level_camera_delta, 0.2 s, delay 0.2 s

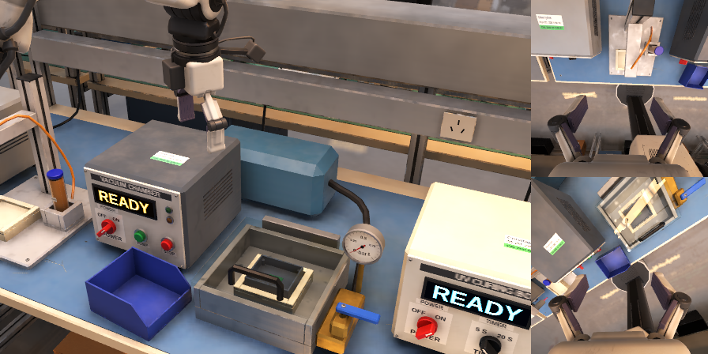R -96 385 779, -1 100 8, 50 7 -86, 96. L -599 331 1032, 0 100 0, 91 0 -42, 96. Camera 1586, 1 51 86, 100 -1 0

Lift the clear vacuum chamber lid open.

R528558477504536501460 L500500500500500500500
